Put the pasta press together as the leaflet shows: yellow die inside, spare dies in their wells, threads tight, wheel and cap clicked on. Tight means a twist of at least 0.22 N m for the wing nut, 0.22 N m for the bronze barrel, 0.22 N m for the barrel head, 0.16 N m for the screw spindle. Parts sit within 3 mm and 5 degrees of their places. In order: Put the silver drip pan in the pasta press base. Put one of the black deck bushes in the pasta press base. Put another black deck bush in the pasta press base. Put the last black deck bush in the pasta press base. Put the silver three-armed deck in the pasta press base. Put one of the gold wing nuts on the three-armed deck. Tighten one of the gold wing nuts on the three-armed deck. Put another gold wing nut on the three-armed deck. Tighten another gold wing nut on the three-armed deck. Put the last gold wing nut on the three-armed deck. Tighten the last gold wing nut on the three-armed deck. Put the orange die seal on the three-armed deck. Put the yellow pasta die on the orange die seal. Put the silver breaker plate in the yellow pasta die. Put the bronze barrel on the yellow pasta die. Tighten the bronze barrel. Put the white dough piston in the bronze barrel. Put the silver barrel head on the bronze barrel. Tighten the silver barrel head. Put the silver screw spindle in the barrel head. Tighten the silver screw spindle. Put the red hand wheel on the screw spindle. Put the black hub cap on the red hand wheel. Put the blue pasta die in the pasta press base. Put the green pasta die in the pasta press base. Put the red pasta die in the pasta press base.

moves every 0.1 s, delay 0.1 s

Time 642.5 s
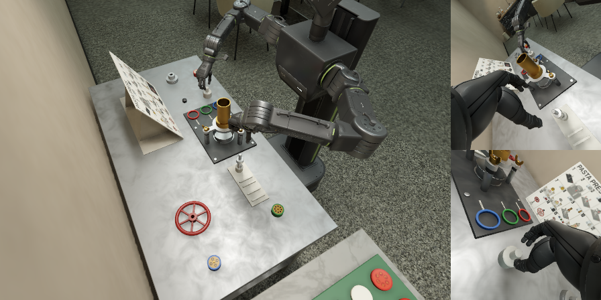C554 R475714511501600499448500415035t513516604i520563606m506564605r492534556l482533550e522659596 L514669393499600501547501412066t512500605i520421606m505421606r492466556l482467550e595638362

R502512500t500499500i500500499m500499500
R501508500t500499500
R501504500i500501500
hold
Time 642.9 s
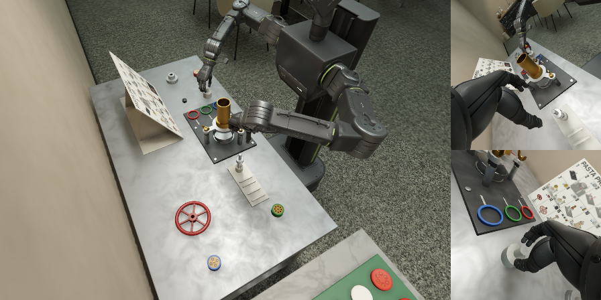C554 R475717511500600499448499415034t513516604i520562605m506563605r492534556l482533550e522659595 L514669393499600501547501412066t512500605i520421606m505421606r492466556l482467550e595638362

hold
Rt500501500i500499500m500499500
Rt500505500i500495500m500496500
hold
Ri500495500m500496500
Rt500504500i500495500m500496500
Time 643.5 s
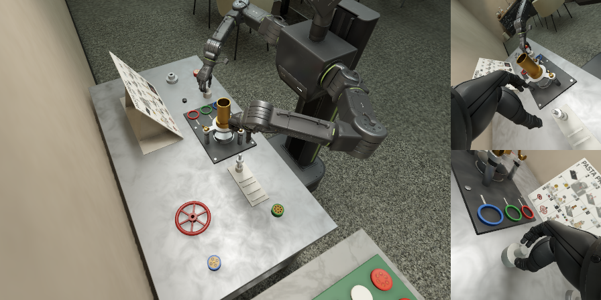C554 R475718511500600499448499415028t513519604i520559605m506560605r492534556l482533550e522659595 L514669393499600501547501412066t512500605i520421606m505421606r492466556l482467550e595638362

Ri500495500m500496500
Rt500504500i500495500m500496500
Rt500504500i500495500m500496500
Rt500504500i500495500m500496500
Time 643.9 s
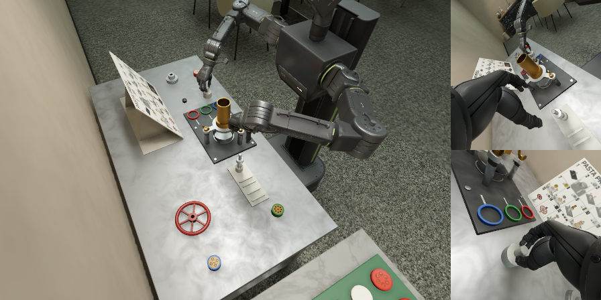C554 R475718511500600499448499415019t513523604i520554605m506555605r492534556l482533550e522659595 L514669393499600501547501412066t512500605i520421606m505421606r492466556l482467550e595638362

Rt500504500i500495500m500496500
Rt500499500i500499500m500496501
Rm500496500
Rm500495500
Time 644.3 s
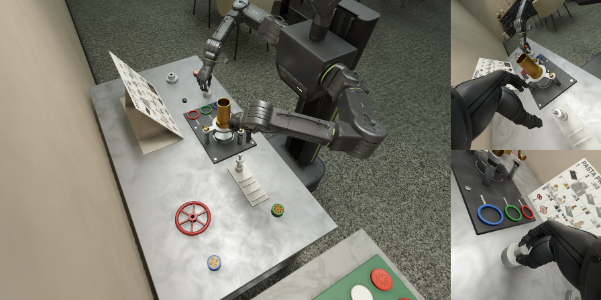C554 R475718511500600499448499415014t513525605i521551606m506551605r492534556l482533550e522659595 L514669393499600501547501412066t512500605i520421606m505421606r492466556l482467550e595638362

Rt500505499i499496499m500499499
Rt501512497i499494498m499497498r500500498l500500499
Rt501515496i499493498m499497498l501500498
Rt501515496i499493498m500495498r500500497
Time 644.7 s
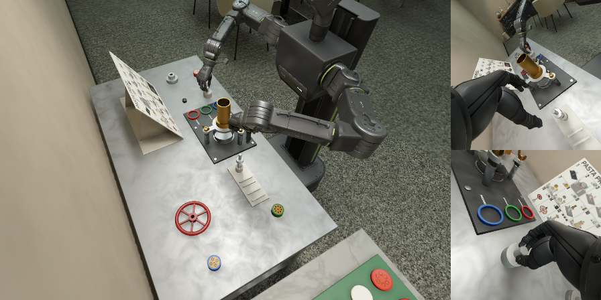C554 R475718511500600499448499415013t513524605i520550606m505549605r492534555l482533550e522659595 L514669393499600501547501412066t512500605i520421606m505421606r492466556l482467550e595638362

Rm500495498l501500498
Rt502513496i498492497r500500498l500500498
R501496500r500500498l500500498
R501488500
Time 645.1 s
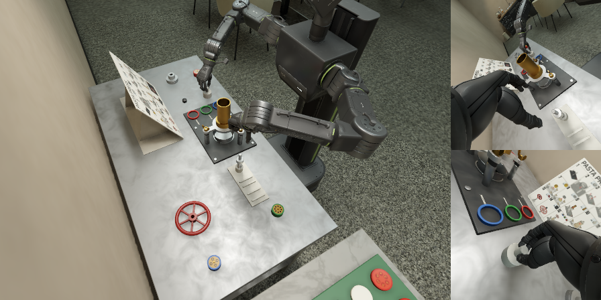C554 R475718511500600499448499415011t512526604i521550606m505549605r492534552l483533547e522659595 L514669393499600501547501412066t512500605i520421606m505421606r492466556l482467550e595638362

R502477500r500500498l500500498
R502465499501500500500
R504457496501499500500r500500498l500500498
R505452489501497500500t502514496i498491497m500494498r500501498l500501498
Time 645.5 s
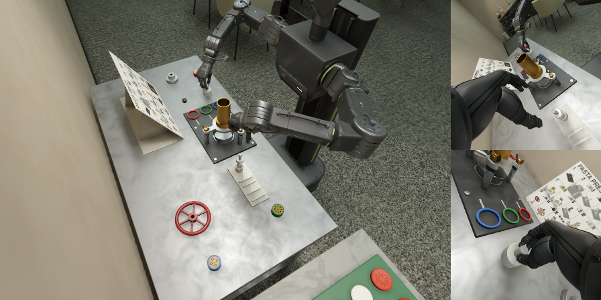C554 R475712511500600499448499415011t512526604i520550606m505549605r492534550l482533545e523659596 L514669393500600501547501412066t512500605i520421606m505421606r492466556l482467550e595638362

R507451480500495500500t503516495i498490497m500493497
R509452472500494500500t503518494i498489496
R511453467500493500500m499493496r500501499l500501499
R512454465500492499500
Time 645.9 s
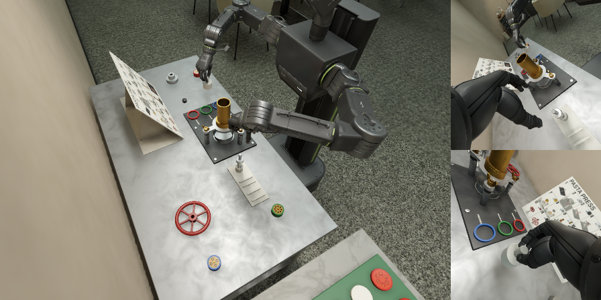C554 R477697506500600500451500413010t512526604i521550606m506549605r492534548l482534544e519656594 L514669393500600501547501412066t512500605i520421606m505421606r492466556l482467550e595638362

R513455464500491499500
R513456464500491500500
R513457464500491500500m500494497r499501499l500501500
R513457465499492500500
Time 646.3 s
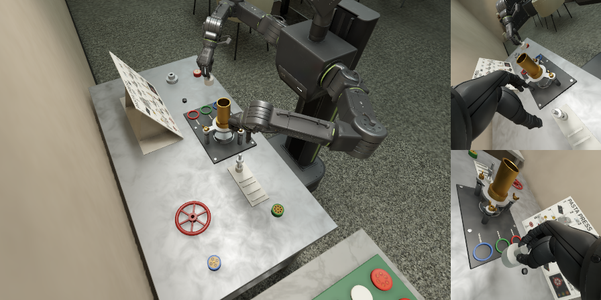C554 R481682493500600500461501408010t512526604i521549606m505548604r492535548l482535543e508645585 L514669393500600501547501412066t512500605i520421606m505421606r492466556l482467550e595638362

R512457465499492500500
R512456465499491500500
R512457464500491500500e482466467
R513460461500491500500e484465464
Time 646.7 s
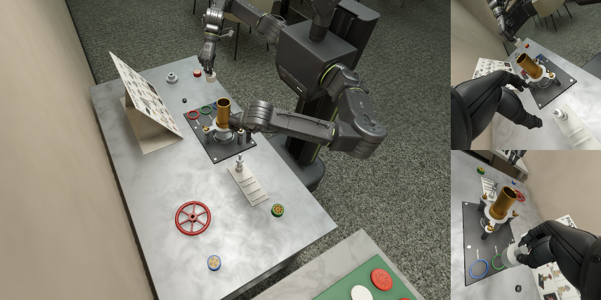C554 R484670483500600500468500405010t512526604i521549606m505548604r491536547l482535543e502638578 L514669393500600501547501412066t512500605i520421606m505421606r492466556l482467550e595638362

R515467458500491500500e485467461
R517475453499491500500i497489496m500494498e485471457
R518484450499490500500e485475454
R519492448499490500500e485478451
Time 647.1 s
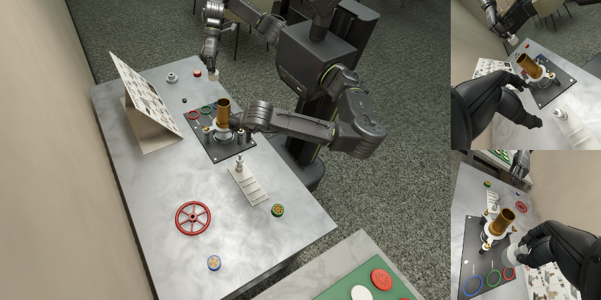C554 R487659470501600501478501403010t512526604i521549606m505548605r491536547l482535543e497628566 L514669393500600501547501412066t512500605i520421606m505421606r492466556l482467550e595638362

R519497447499490500500e486482449
R519500447499490500500e488486448
R518501449499491500500i497488495e490490449
R516504453499492500500e493493453
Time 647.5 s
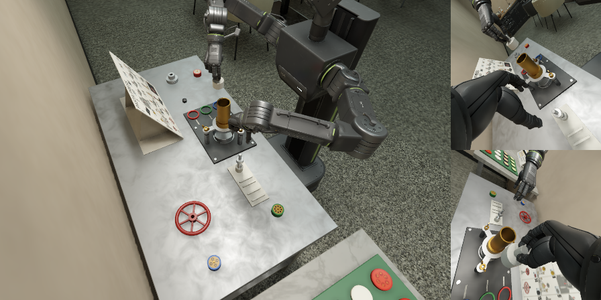C554 R493657454501600501488501401010t512527604i521549606m505548605r491536547l482535543e493621551 L514669392499600501547501412066t512500605i520421606m505421606r492466556l482467550e595638362

R513507462499493500500
R509511475
R505512487
R503509496
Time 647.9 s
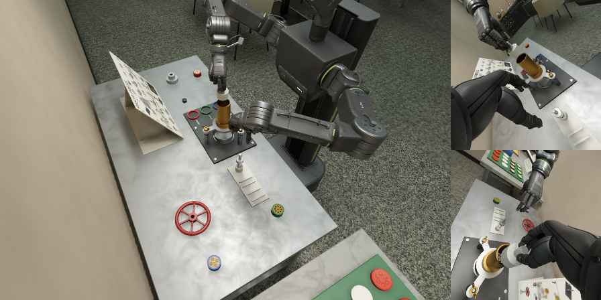C554 R497658440501600501497501400010t512526604i521549606m505548605r491536547l482535543e490619537 L514669392499600501547501412066t512500605i520421606m505421606r492466556l482467550e595638362

hold
R501502501
hold
hold
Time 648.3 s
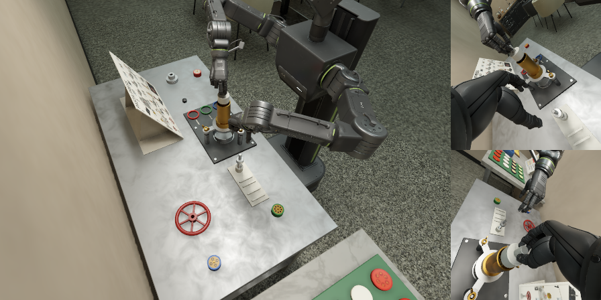C554 R498661439501600500497500400010t512526604i521549606m505548605r491536547l482535543e490620536 L514669392499600501547501412066t512500605i520421606m505421606r492466556l482467550e595638362

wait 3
R500500502
hold
hold
R500499501
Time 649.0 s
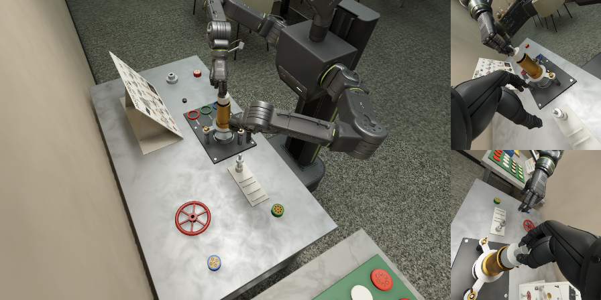C554 R497661439501600500497500400010t512526604i521549606m505548605r491536547l482535543e490620536 L514669392499600501547501412066t512500605i520421606m505421606r492466556l482467550e595638362

hold
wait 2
R502500501499500500500
R502500502497500499500
R502501502
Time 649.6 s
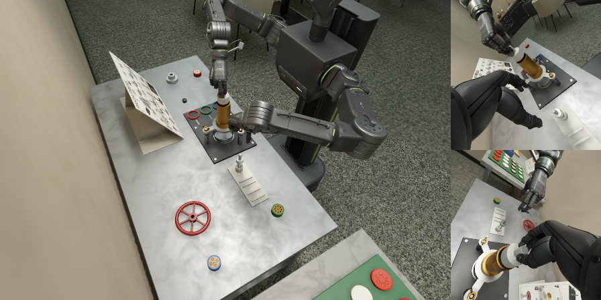C554 R497661439501600499497499400010t512526604i521549606m505548605r491536547l482535543e490620537 L514669392499600501547501412066t512500605i520421606m505421606r492466556l482467550e595638362

R502502501
R501503501
R501504501
R501504501
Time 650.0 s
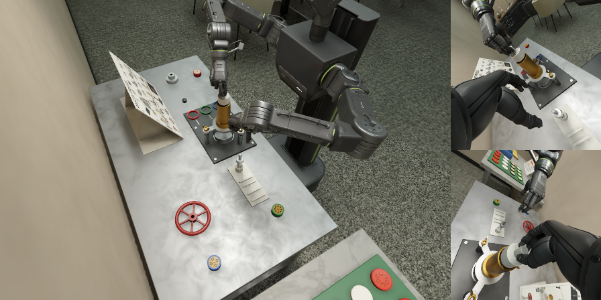C554 R498662439502600497497498400010t512526604i521549606m505548605r491536547l482535543e489621537 L514669392499600501547501412066t512500605i520421606m505421606r492466556l482467550e595638362

R501504501
R501504501
R501504501
R501504501t504518494i497487495m500495498
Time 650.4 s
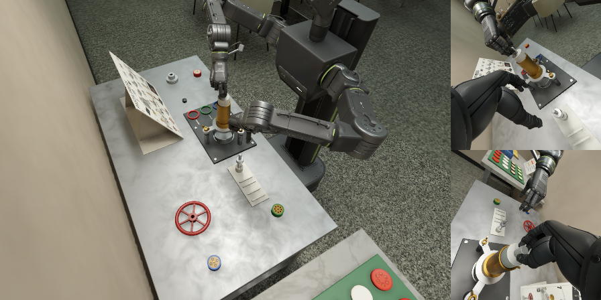C554 R498664439502600498497498400010t512526604i521549606m505548605r491536547l482535543e489622538 L514669392499600501547501412066t512500605i520421606m505421606r492466556l482467550e595638362

R501504501
R501504501
R501504501
R501504501
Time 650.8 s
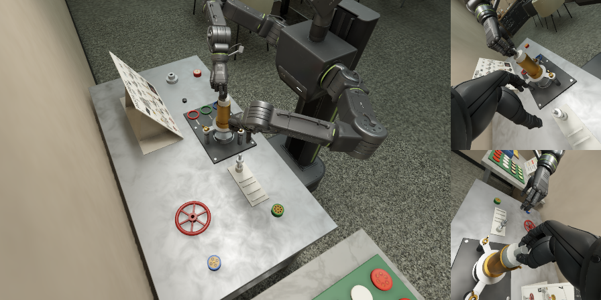C554 R498665439502600498497498400010t513526605i520549606m505548605r491536547l482535543e489622538 L514669392499600501547501412066t512500605i520421606m505421606r492466556l482467550e595638362

R501504501
R501503501
hold
hold
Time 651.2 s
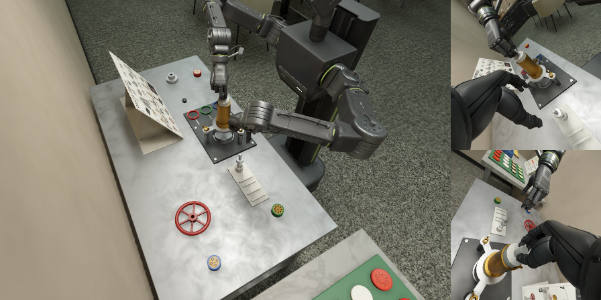C554 R498667439502600497497497400010t513526605i520549606m505548605r491536547l482535543e489623537 L514669392499600501547501412066t512500605i520421606m505421606r492466556l482467550e595638362

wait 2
R501501501
R500504501
R500506501
R500507502
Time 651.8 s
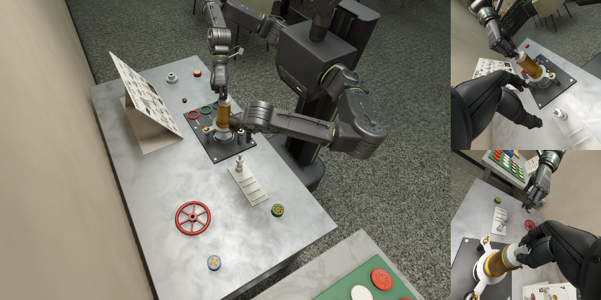C554 R498667439502600497497498400010t513526605i520549606m505548605r491536547l482535543e489623537 L514669392499600501547501412066t512500605i520421606m505421606r492466556l482467550e595638362

R501507501
R501507501
R501507501
R500507501t502517494i497486494
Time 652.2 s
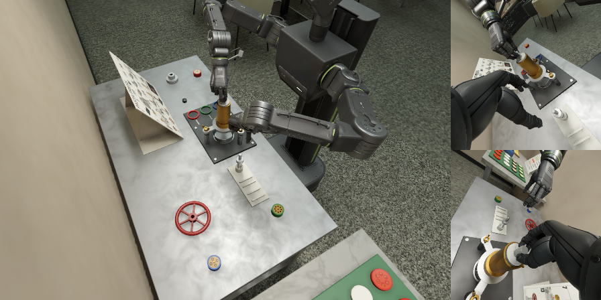C554 R498670439502600498497498400010t513526605i520549606m505548605r491536547l482535543e488624537 L514669392499600501547501412066t512500605i520421606m505421606r492466556l482467550e595638362

R500508501e499501499
R501508501
R501507501
R501505501
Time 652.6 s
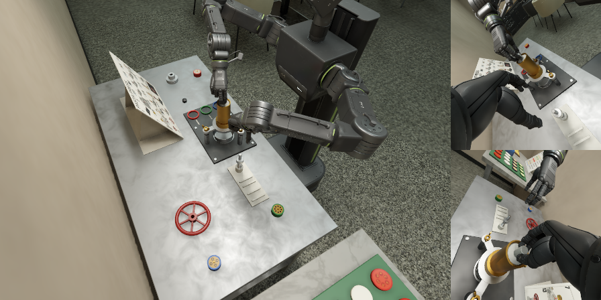C554 R498672439502600498497498400010t512526604i521549606m505548605r491536547l482535543e488625537 L514669392499600501547501412066t512500605i520421606m505421606r492466556l482467550e595638362

R501504501
hold
hold
R501500501
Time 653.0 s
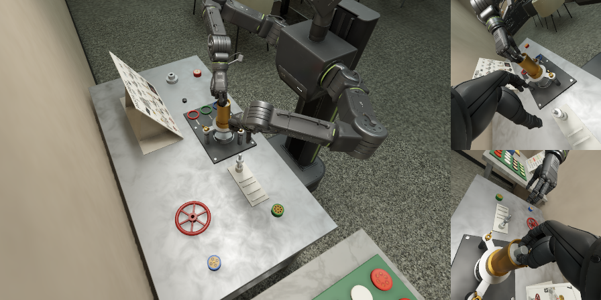C554 R498674439502600497497498400010t512526604i521549606m505548605r491536547l482535543e488625537 L514669392499600501547501412066t512500605i520421606m505421606r492466556l482467550e595638362

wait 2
Rt502511497i498492497m500497499
Rt500502500i500499500m500499500
Rt500499500i500501500m500501500
Rt500499500i500501500m500502500
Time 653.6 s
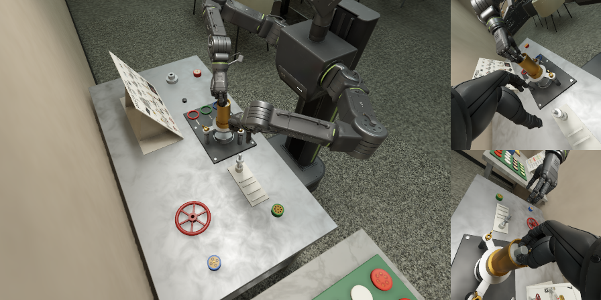C554 R498674439502600497497498400011t512526605i521549606m505548606r491536547l482535543e488625537 L514669392499600501547501412066t512500605i520421606m505421606r492466556l482467550e595638362

Rt500498500i500502500m500502500
Rt500498500i500502500m500503500
Rt500497500i500503500m500503500
R501500501t501499500i499504500m500504500r500499504l500498502
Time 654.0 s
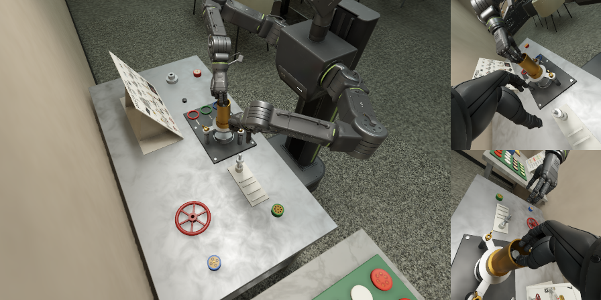C554 R498674439502600497497498400016t512523605i521552606m505551606r491536547l482535543e488625537 L514669392499600501547501412066t512500605i520421606m505421606r492466556l482467550e595638362

Rt501501500r500499503l500499502
Rr500498506l500499504
Rr500500503l500499502
Rr500500503l501498503
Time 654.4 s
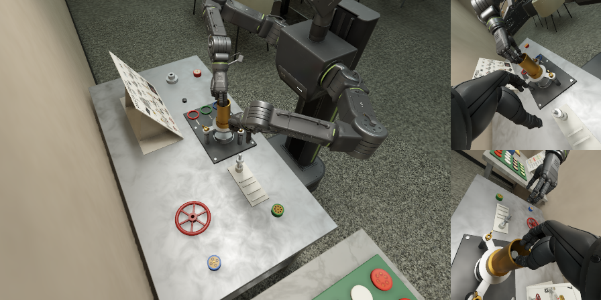C554 R498674439502600497497498400020t513523605i520555606m505555606r491535551l481534545e488625537 L514669392499600501547501412066t512500605i520421606m505421606r492466556l482467550e595638362

Rr500500502l501499503
hold
hold
R501490501r500500501
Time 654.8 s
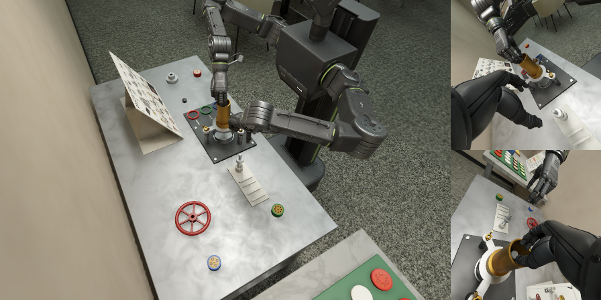C554 R498674439502600497497498400019t513523605i520556606m505555606r491534554l482533549e488625537 L514669392499600501547501412066t512500605i520421606m505421606r492466556l482467550e595638362

R499480502501500501500
R494471510502500501500
R487470521502501501500l500500501
R479478534501502500500e506501531
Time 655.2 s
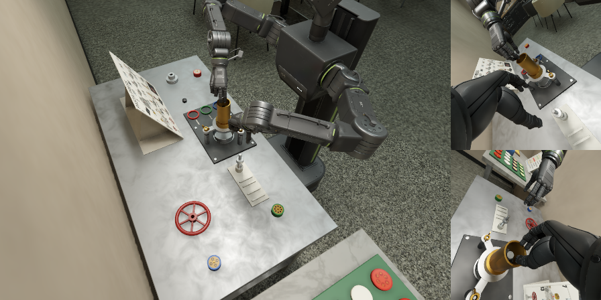C554 R497669440501600499497499400020t513523605i520556606m505555606r491534555l482533549e488624538 L514669392499600501547501412066t512500605i520421606m505421606r492466556l482467550e595638362

R472487543501503500500t500499500i500501500m500502500
R468496549501503500500t500498500
R466500551501504500500
R465502552500504500500t500496500i500504500m500504500
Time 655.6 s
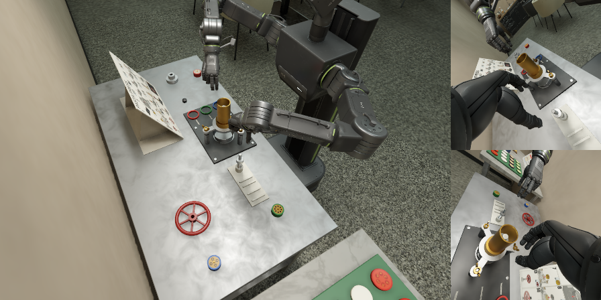C554 R488664453501600499494499400022t513522605i520556606m505556606r491534555l482533550e490625549 L514669393499600501547501412066t512500605i520421606m505421606r492466556l482467550e595638362

R464504552500504500500t500499500i500501500m500501500e511519542
R464506552500504500500t500494500i500506500m500506500
R465510551501504500500t500499500i500501500m500501500
R466513550501504501500t500494500i500506500m500506500
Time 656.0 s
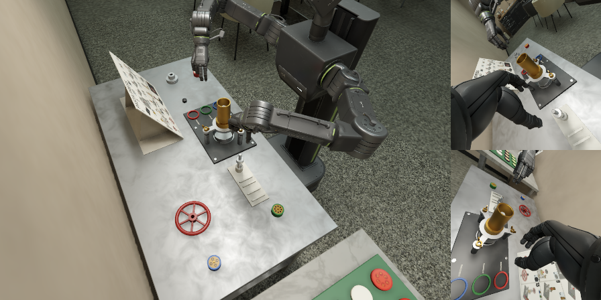C554 R477666469501600499490499401030t512519605i520560606m505560606r491534555l482533550e494632563 L514669393499600501547501412066t512500605i520421606m505421606r492466556l482467550e595638362

R466516549501505501500t500499500i500500499m500500499
R465518549501505501500t500494499i500506499m500506499
R465520549501505500500t500499500i500500499m500501500
R465521549501504500500t500494500i500506500m500506500
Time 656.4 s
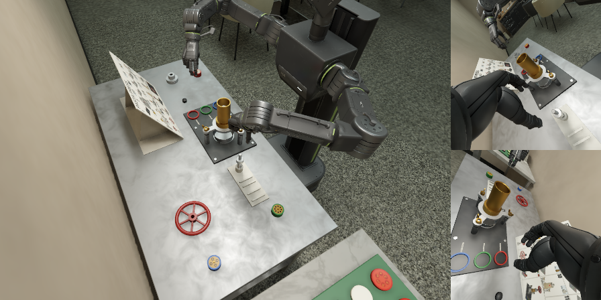C554 R466671485501600499485499401037t512515605i520564605m505564605r491534555l482533550e498639574 L514669393499600501547501412066t512500605i520421606m505421606r492466556l482467550e595638362

R465521550501504500500t500498500i500502500m500502500
R464521550500505500500t500493500i500508500m500507500
R464520550500505500500t500498500i500502500m500501500
R464520549500505501500t500494500i500506500m500506500
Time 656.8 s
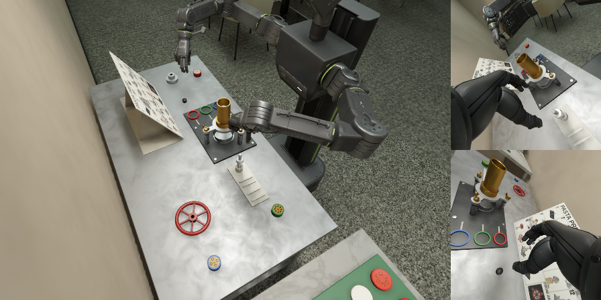C554 R455678501501600499480499402047t512510605i520569605m505569605r491534555l482533550e503645580 L514669393499600501547501412066t512500605i520421606m505421606r492466556l482467550e595638362

R465519548501504501500t500498500i500502500m500502500
R466519547501505501500t501493500i500507500m500507500
R466520546501505500500t501498500i500502500m500502500e502503501
R466520547501505500500t500493500i500506500m500507500e500501500
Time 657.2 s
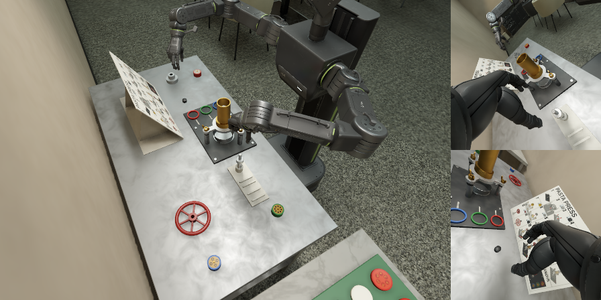C554 R443684516501600499475499403057t512505605i520575605m505574605r491534555l482533550e505648583 L514669393499600501547501412066t512500605i520421606m505421606r492466556l482467550e595638362

R466520548501505501500t500497500i500502500m500503500
R467520549501505501500t500492500i500507500m500508500
R468522547500505501500t500491499i500509500m500509500
R471528542500504501500
